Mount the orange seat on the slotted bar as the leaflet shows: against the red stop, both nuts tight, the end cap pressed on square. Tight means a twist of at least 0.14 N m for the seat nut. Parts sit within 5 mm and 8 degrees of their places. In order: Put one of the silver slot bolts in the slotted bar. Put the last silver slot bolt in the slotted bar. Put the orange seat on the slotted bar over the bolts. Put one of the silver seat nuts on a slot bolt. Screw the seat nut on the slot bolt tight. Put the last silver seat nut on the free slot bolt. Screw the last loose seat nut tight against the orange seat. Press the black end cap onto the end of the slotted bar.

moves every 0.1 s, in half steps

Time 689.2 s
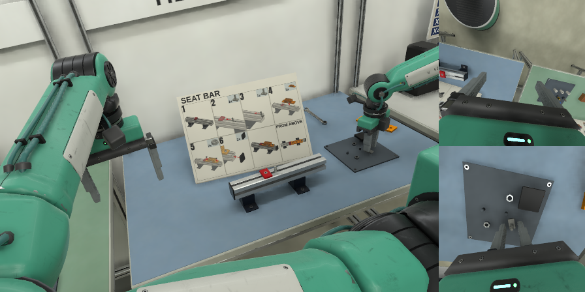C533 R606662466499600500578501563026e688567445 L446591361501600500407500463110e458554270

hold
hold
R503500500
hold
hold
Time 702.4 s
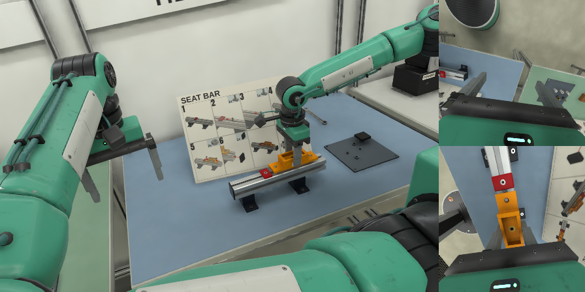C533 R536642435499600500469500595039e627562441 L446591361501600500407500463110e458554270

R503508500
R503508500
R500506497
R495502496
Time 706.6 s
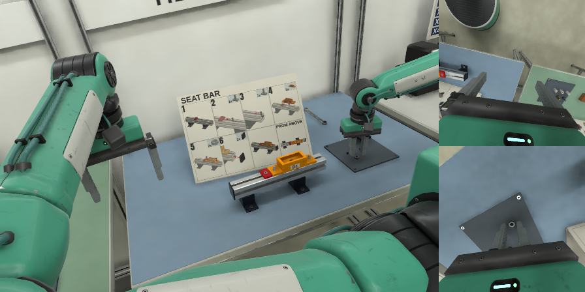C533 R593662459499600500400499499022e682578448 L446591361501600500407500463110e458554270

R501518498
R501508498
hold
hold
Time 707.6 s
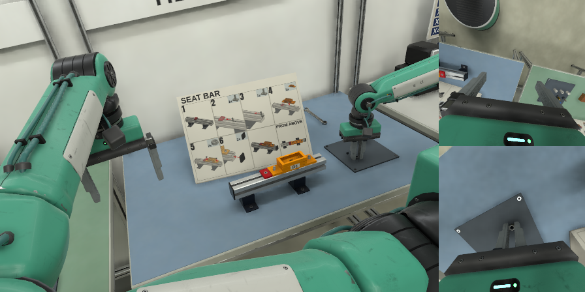C533 R593665459499600500400499499012e681580449 L446591361501600500407500463110e458554270

R503484500
R501464498
R494442495500494500500e495468496
R480428490500484500500
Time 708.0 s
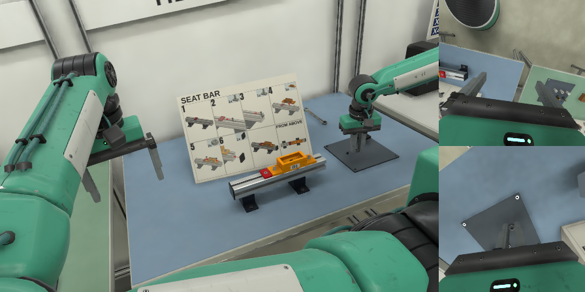C533 R591655458499600500400499495012e681576448 L446591361501600500407500463110e458554270

R449426478500464500500
R422432467500446500500
R413436463500438500500
R410436461500436500500
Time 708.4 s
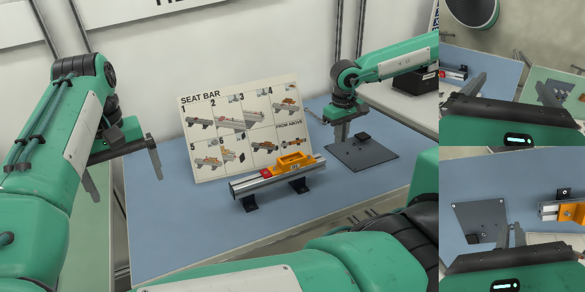C533 R574640452499600500411499455012e669570449 L446591361501600499407500463110e458554270

R407450461500438500500e407480498
R404466459500438500500e399488495
R399482458502438501500e399502492
R395494457502436501500e392512487
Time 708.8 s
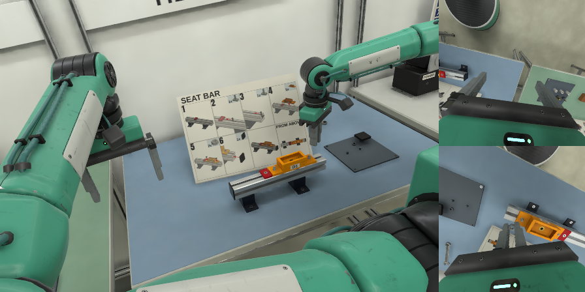C533 R552634442500600500442500419012e647567448 L446591361501600500407500463110e458554270

R395500457502438501500e394516481
R396500455502438501500e392518475
R402500457502444501500e398518469
R414504461500456503500e411518469
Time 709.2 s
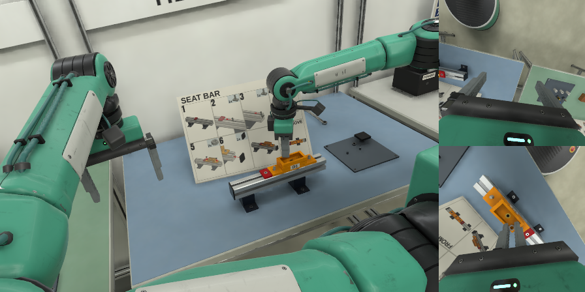C533 R529635433500600500483500402012e624570442 L446591361501600499407500463110e458554270

R440508473500474503500
R468508486
R489506494
R498500499
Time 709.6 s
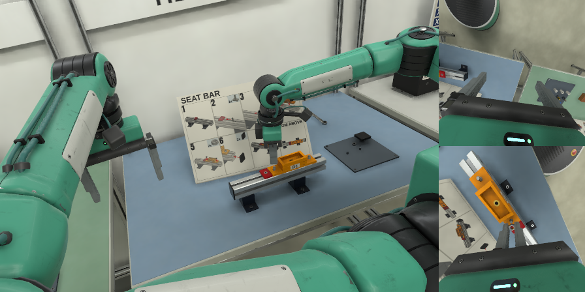C533 R522636430499600500490500400012e615572439 L446591361501600500407500463110e458553270

R503498500
hold
hold
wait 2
R504498501
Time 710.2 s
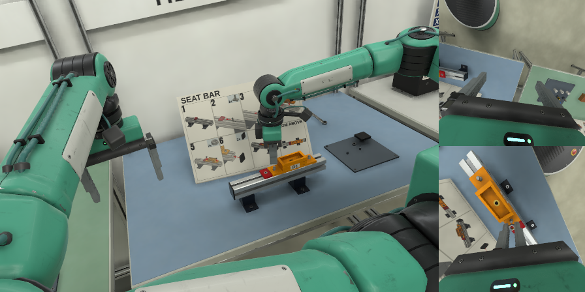C533 R522636430499600500490500401012e615572439 L446591361501600500407500463110e458553270

hold
hold
hold
R504500498
R504504498500498500500
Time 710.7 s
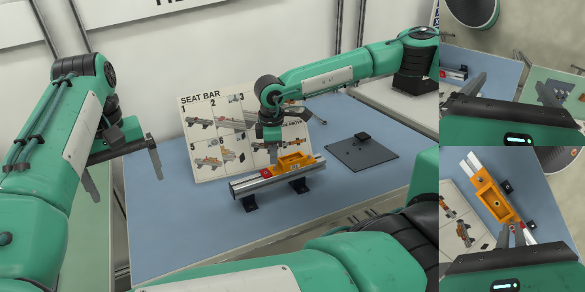C533 R522637431499600500490500400012e615573439 L446591361501600500407500463110e458553270

R503508500
R503510500500498500500
R503510500500498500500
R503508500
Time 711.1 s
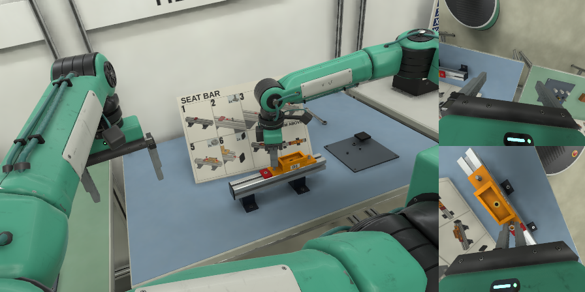C533 R522639431499600499492499400012e615574439 L446591361501600500407500463110e458553270

R503508500
R504508498
R504508498
R503504500
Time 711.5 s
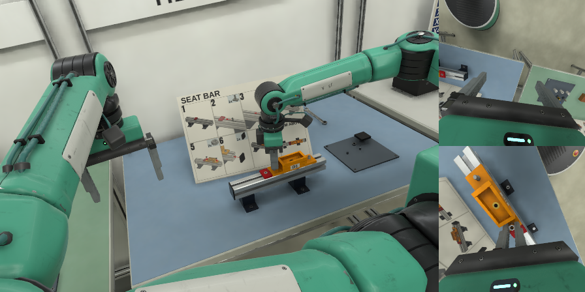C533 R522641431499600500492500400012e615575439 L446591361501600500407500463110e458553270

R503502500
R501502498
R502502497
R502504497
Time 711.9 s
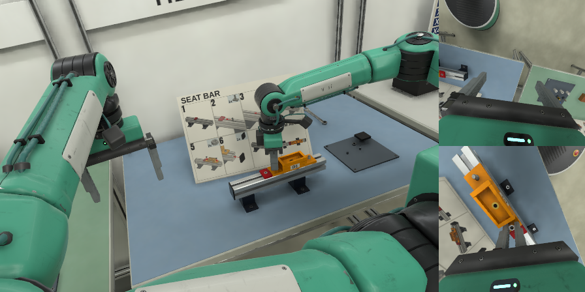C533 R522642431499600500492500400012e615576439 L446591361501600500407500463110e458553270

R501508498
hold
R501500498
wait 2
R501498498500548500500
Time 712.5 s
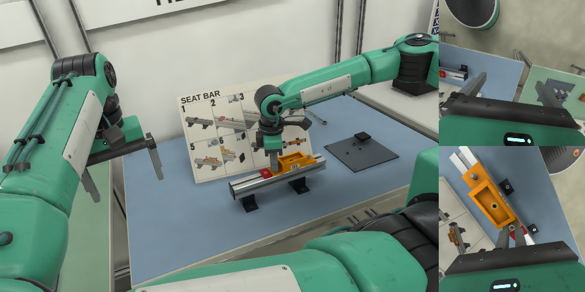C533 R522643431499600500492500400012e614576439 L446591361501600500407500463110e458553270

R500498497500598500500
R500500497499614502500
R501500498499614502500e495484494
R501498498499614502500
